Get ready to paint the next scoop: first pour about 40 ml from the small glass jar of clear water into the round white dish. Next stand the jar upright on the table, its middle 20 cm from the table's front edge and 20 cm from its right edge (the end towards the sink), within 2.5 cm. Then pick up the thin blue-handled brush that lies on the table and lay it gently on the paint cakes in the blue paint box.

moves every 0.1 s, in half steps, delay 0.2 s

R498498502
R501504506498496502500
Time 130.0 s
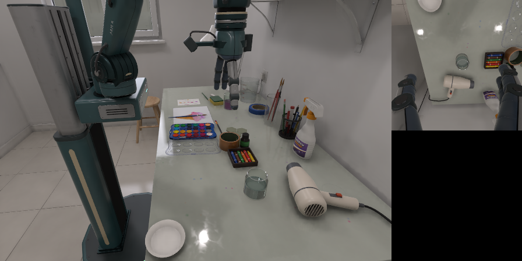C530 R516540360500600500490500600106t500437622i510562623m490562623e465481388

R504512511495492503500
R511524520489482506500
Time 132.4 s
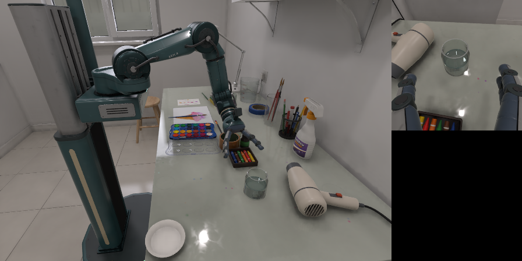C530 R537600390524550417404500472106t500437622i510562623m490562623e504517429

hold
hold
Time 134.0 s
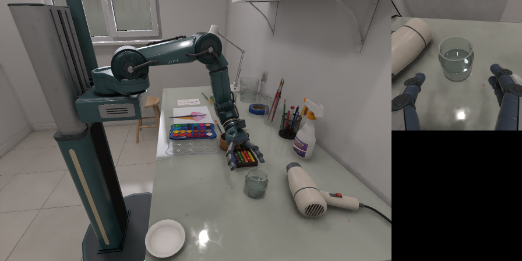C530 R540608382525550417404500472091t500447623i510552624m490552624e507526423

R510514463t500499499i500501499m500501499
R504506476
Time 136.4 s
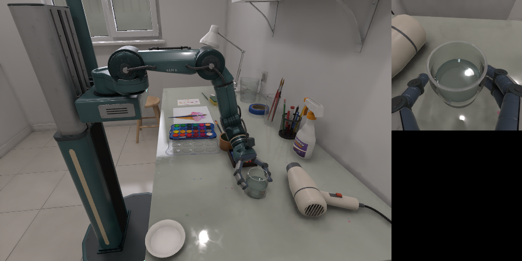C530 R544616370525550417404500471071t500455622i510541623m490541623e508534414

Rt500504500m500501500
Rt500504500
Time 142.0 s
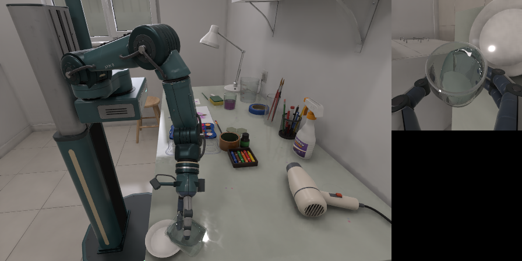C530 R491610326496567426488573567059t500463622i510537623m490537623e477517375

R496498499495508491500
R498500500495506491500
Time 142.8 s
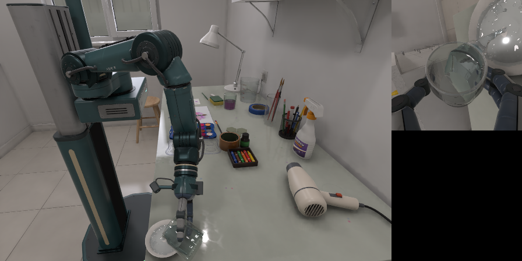C530 R490610324495561421507579561059t500463622i510537623m490537623e478520375

R508496513515470533500
R511494518517460541500
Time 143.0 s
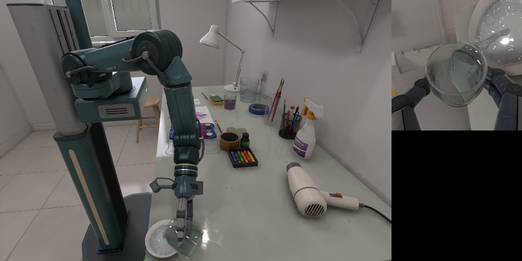C530 R490610325495562422504578562059t500463622i510537623m490537623e478519375

R509490522516454547500
R504484523512452551500
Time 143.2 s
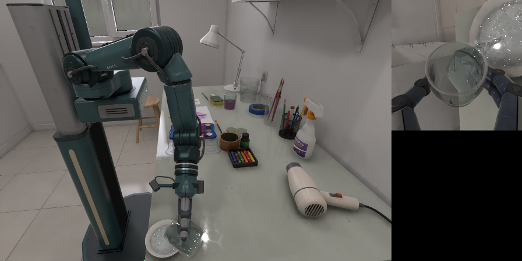C530 R491610326496566425488574566059t500463622i510537623m490537623e478517375

R506482523506448552500
R512482524502444551500
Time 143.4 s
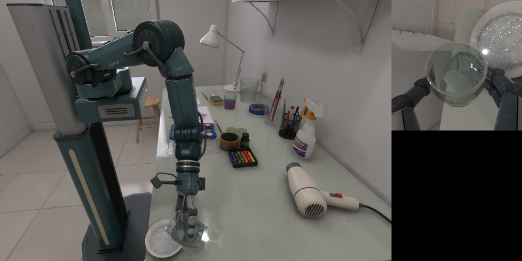C530 R492609328496570429465566567059t500463622i510537623m490537623e479514375

R524480538496442548500
R537480559492444547500
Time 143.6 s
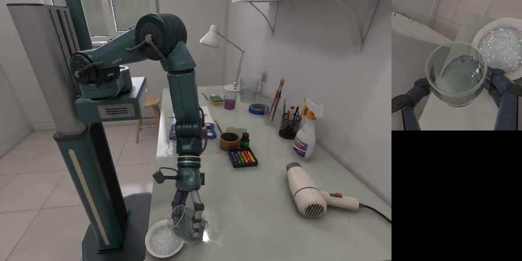C530 R492608330496571430441555559059t500463622i510537623m490537623e481512376

R551486573487446544500
R560496581483448540500
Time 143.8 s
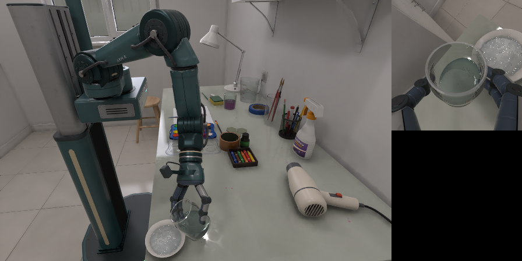C530 R495606334499570429421542544059t500463622i510537623m490537623e484510379

R561506583482454536500
R554514578480460533500
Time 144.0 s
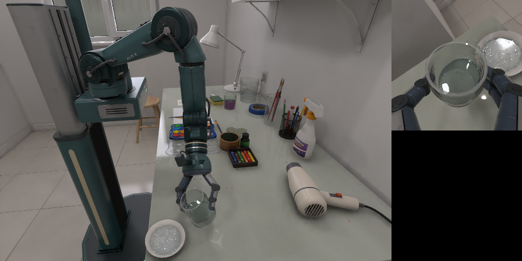C530 R500604341502567426408529524059t500463622i510537623m490537623e489509386

R538530555479468527500
R519544530482476521500
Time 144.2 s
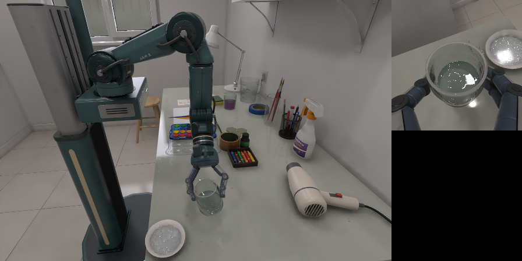C530 R507605350506563422402517506059t500463622i510537623m490537623e496512395

R506540513490488513500
R501528506
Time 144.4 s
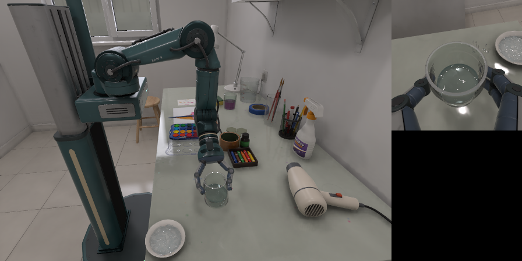C530 R512608356510557419400506492059t500463622i510537623m490537623e501518402

R499518504
R497512504
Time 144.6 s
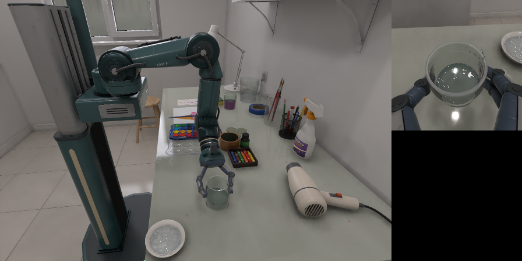C530 R513613358511554417401500487059t500463622i510537623m490537623e504524405

R498506502
hold
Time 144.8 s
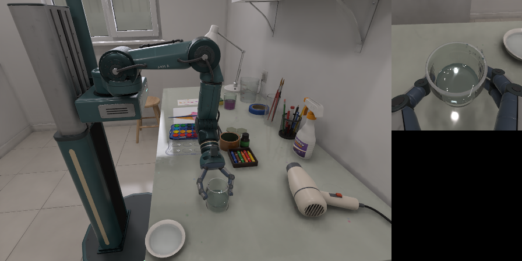C530 R513615358511554417401500487059t500463622i510537623m490537623e504527405

hold
Rt500532493i500475497m500474497
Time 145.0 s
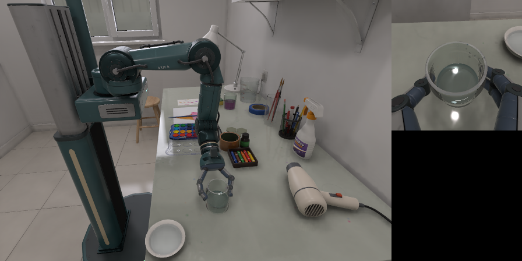C530 R513616358511554417401500487059t500463622i510537623m490537623e505527405

Rt500518500i500486501m500484501
Rt500498505i500505504m500504504
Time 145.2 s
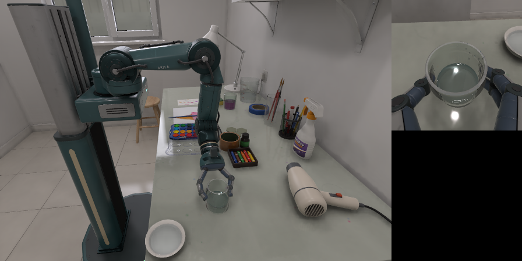C530 R513616358511554417401500487059t500463622i510537623m490537623e505527405

Rt500479502i500521501m500520501
Rt500474498i500520499m500520499
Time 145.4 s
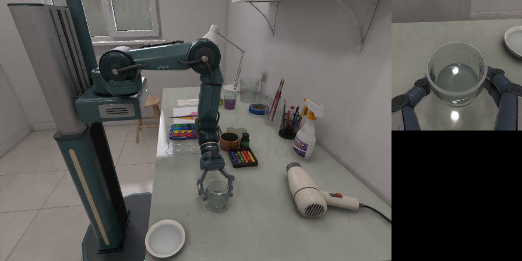C530 R513616358511554417401500487060t500463622i510537623m490538623e505527405

Rt500481497
R498498500500498500500i500509497m500510497
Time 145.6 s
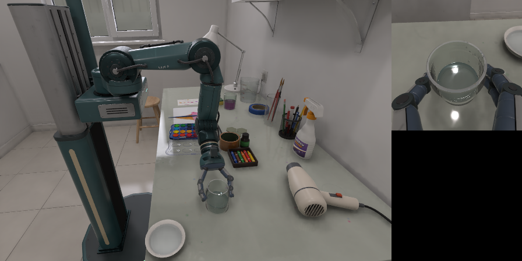C530 R513616358511554417401500487065t500461625i510541626m490540626e505527405

Rt500496499
R498498502500500500500t500496499i500504499m500504499
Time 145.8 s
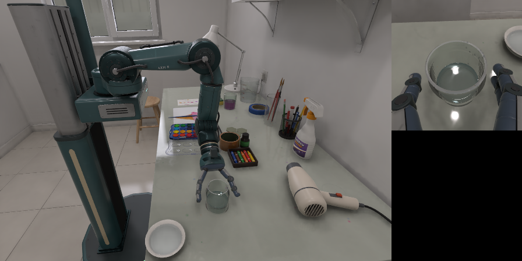C530 R513616358511554417401500487102t500440623i510557625m490556625e505527405

R499496508t500507500i500492500m500492500
R497488516t500512500i500488500m500488500
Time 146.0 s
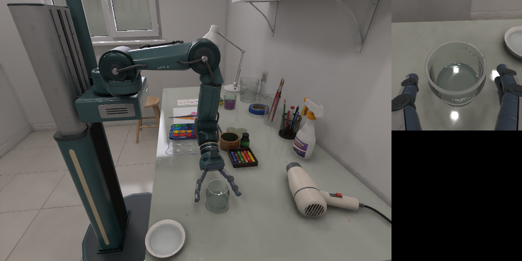C530 R513616358512555417401500486106t500438623i510561623m490561623e504527405

R496474534i500489500m500489500
R493460554t500509499i500492499m500492499
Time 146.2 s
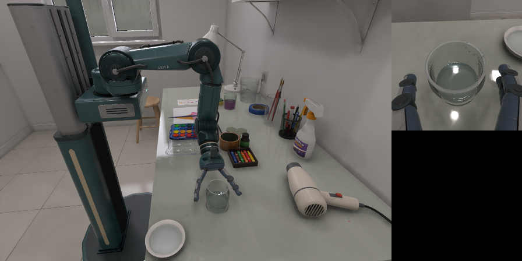C530 R513616359511555417401500486106t500438623i510560624m490560624e505527406

R491448576504506501500i500496499m500496499e491442569
R488440597512516502500t500501500i500501500m500501500
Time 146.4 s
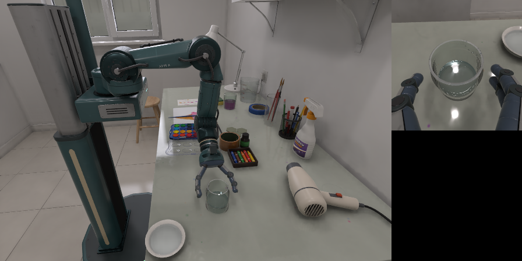C530 R513614360511555417401500486092t500446623i510552624m490552624e505525409

R485442613520528501500t500506501i500492501m500492501
R486450623528540501500t500499500i500499500m500498500
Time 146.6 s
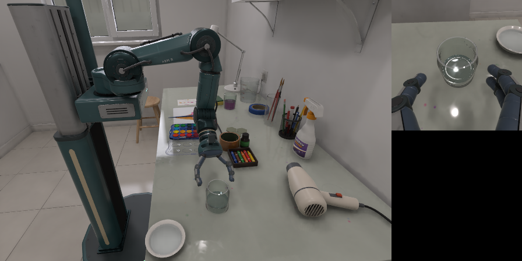C530 R512608369510556418401500488081t500452623i510547623m490547623e504519416

R485464629535546498500t500505500i500495500m500495500
R480474631535548496500t500517499i500488500m500488500
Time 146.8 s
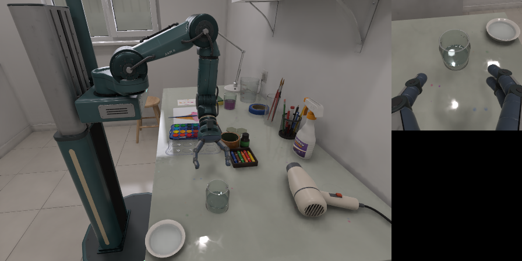C530 R511603378505559420400500493082t500451623i510548623m490548623e503510424

R479478626534548493500t500500499i500502500m500502500
R477478624534548489500
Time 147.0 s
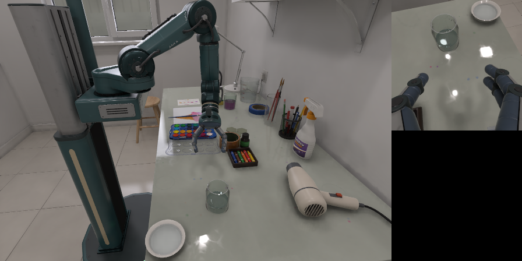C530 R509598395491570430401501513076t500454623i510544623m490544623e501502430

R479480626533548487500
R480480631531548487500e467472527
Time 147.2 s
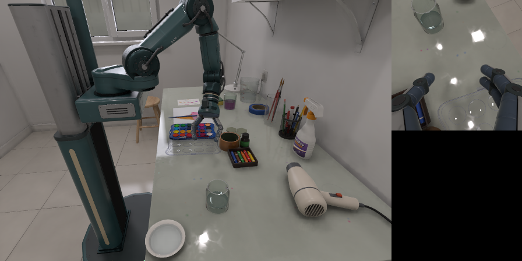C530 R506596409482579441405501530061t500463623i510538624m490538624e499496435

R484484633527550484500t500498500
R484488631525550482500
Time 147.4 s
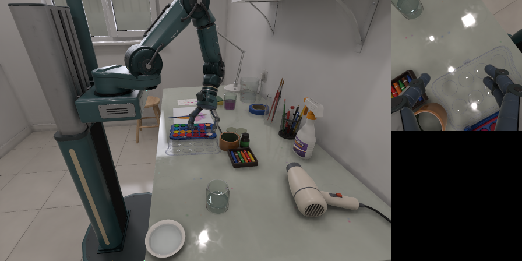C530 R504593423478586454411501546075t500455622i510545624m490544624e496492438

R485492629524548480500
R483494629522548479500
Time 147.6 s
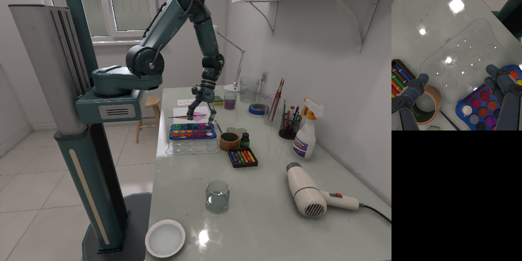C530 R502592437476591466420501561077t500454622i510546624m490545624e492490442

R479498628520548479500
R477504628516548478500
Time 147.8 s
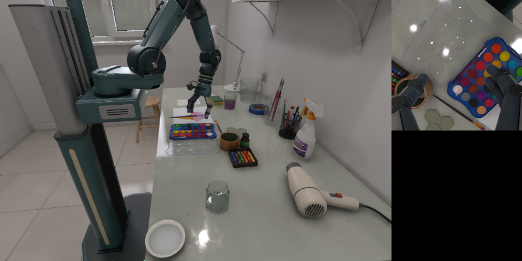C530 R501591452478595478432502574078t500453622i510546624m490545623e489488446

R479514628513548480500
R481522629511546480500
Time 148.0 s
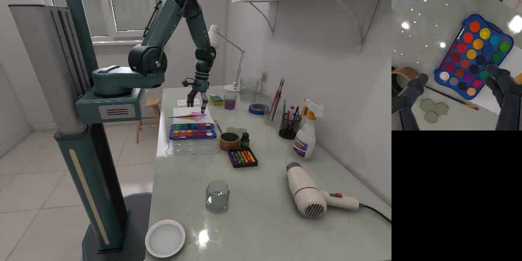C530 R499591466483598487446501584078t500453622i510546624m490545623e486487451

R481530625507546481500
R480540620505542485500
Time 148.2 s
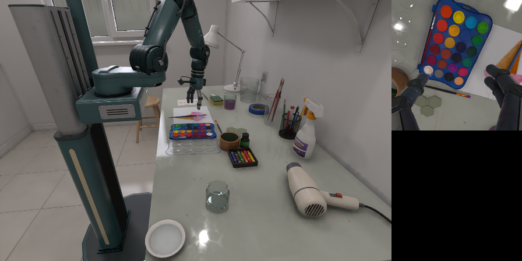C530 R497592476487599492458502591078t500453622i510546624m490545623e483488458

R482546607504532488500
R485546589503520492500
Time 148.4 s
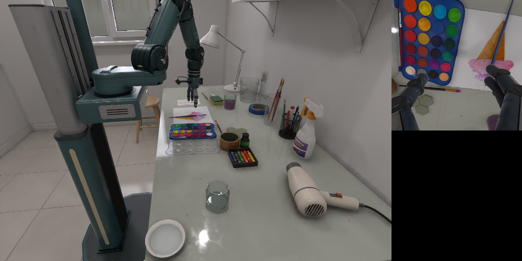C530 R495595490494600497473501596078t500453622i510546624m490545623e481490468

R491536565
R497524542
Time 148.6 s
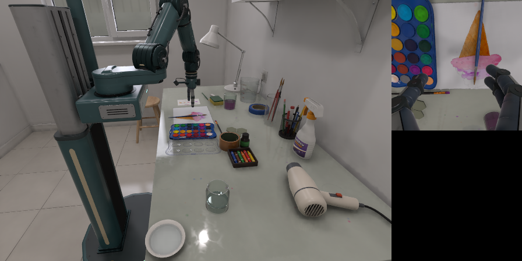C530 R493599502498600498488502599078t500453622i510546624m490545623e480495478

R498512522
R499504506502500500500
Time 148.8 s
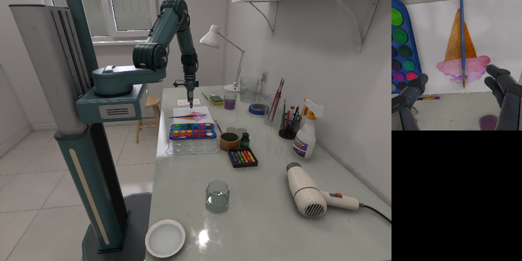C530 R492605513500600499494501600078t500453622i510546624m490545623e479499485

R498500500
hold
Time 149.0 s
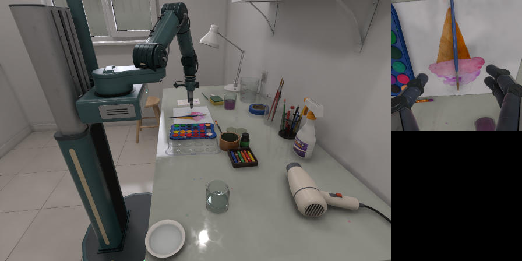C530 R492607516500600499494501600078t500453622i510546624m490545623e479501487

hold
hold
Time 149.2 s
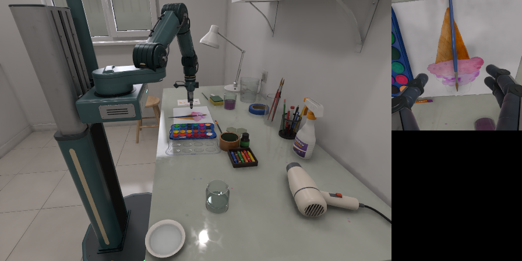C530 R492607516500600499494501600078t500453622i510546624m490545623e479501487

hold
R499498496
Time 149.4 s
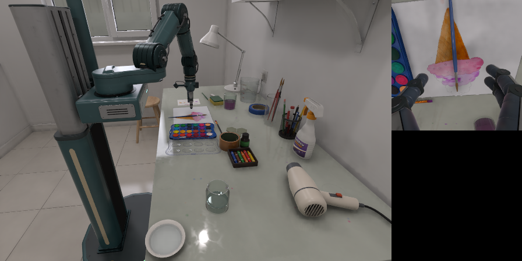C530 R492607516500600499494501600078t500453622i510546624m490545623e479501487

hold
hold
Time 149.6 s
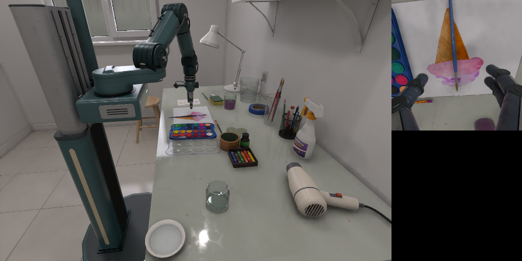C530 R492607516500600499494501600078t500453622i510546624m490545623e479501487

hold
R499506496t500508495i500493494m500493494
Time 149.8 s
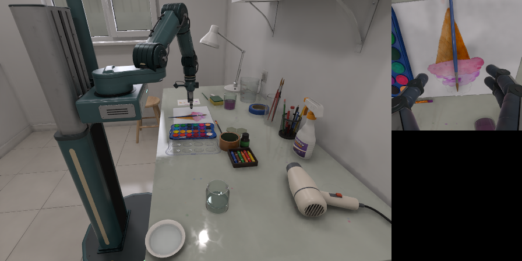C530 R492607516500600499494501600078t500453622i510546624m490545623e479501487

R499518494t500512491i500489490m500489490
R499536494t500512489i500487487m500487487
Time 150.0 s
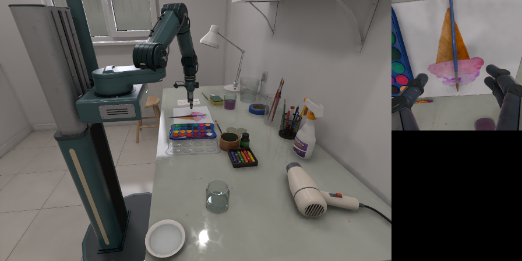C530 R492607516500600499494501600078t500453622i510546624m490545623e479501487

R499552496500498500500t500511490i500489490m500489490
R497558493t500508494i500489495m500490495e510550516
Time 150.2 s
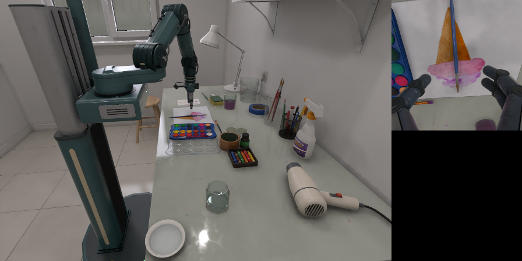C530 R492609515500600500494500600063t500461618i510538619m490538619e480503488

R497556491i500490498m500490498
R497542493502498498500t500503499i500495500m500495500
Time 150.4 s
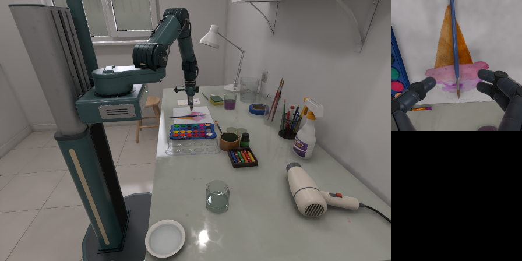C530 R492614515500600499493501600048t500468611i510530611m490530611e481507490

R496530497t500504500i500495500m500495500
R496518499t500506500i500499500m500499500
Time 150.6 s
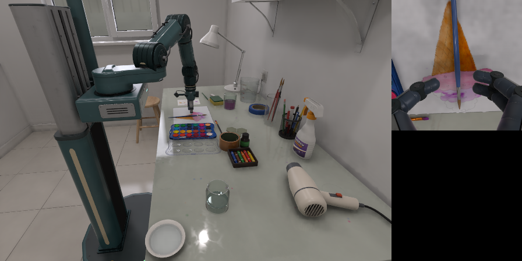C530 R492621514500600499493501600038t500472608i510525609m490525609e482512491

R498512500500500500500t500509498i500497498m500497498
R500508500t500502500i500498500m500498500
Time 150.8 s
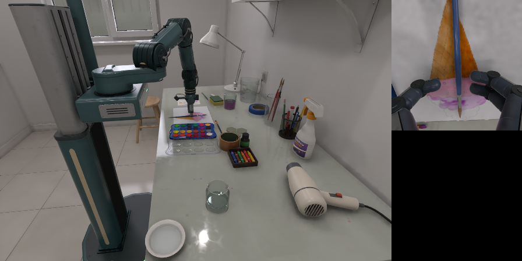C530 R492624514500600500492500600034t500474608i510522609m490522609e482515492

R500506498t500499500i500498500m500498500
Rt500506498i500493498m500493498
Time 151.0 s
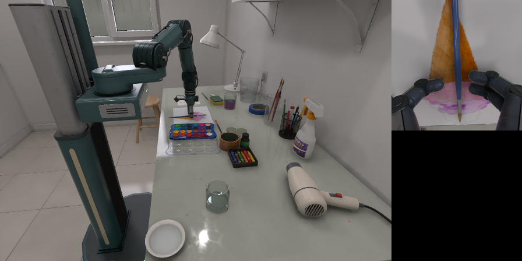C530 R492626514500600500492500600028t500478608i510521609m490521609e482516493

Rt500502500i500499500m500499500
Rt500504499i500497499m500497499
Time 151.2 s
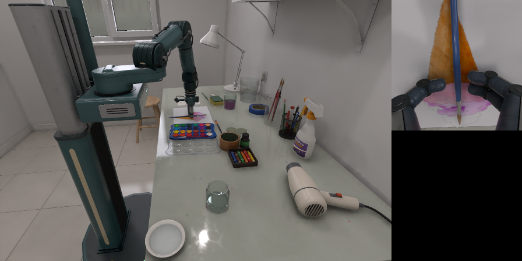C530 R492627514500600500492500600026t500479608i510519609m490519609e482517493

Rt500498501i500503501m500503501
Rt500502501i500497501m500497501
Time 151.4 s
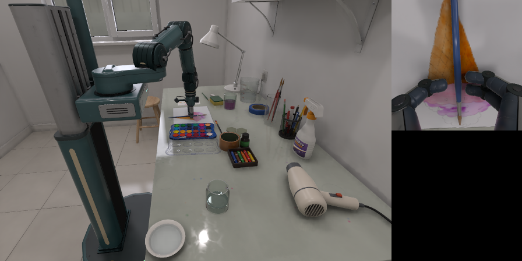C530 R492627514500600500492500600021t500481607i510517608m490517608e482517493

Rt500503501i500496501m500496501
Rt500505501
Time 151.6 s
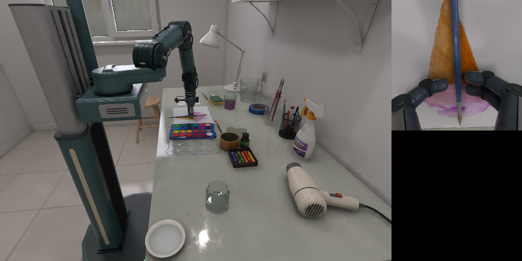C530 R492627514500600500492500600020t500482607i510517608m490517608e482517493

Rt500504500i500495500m500495500
Rt500504500i500495500m500495500
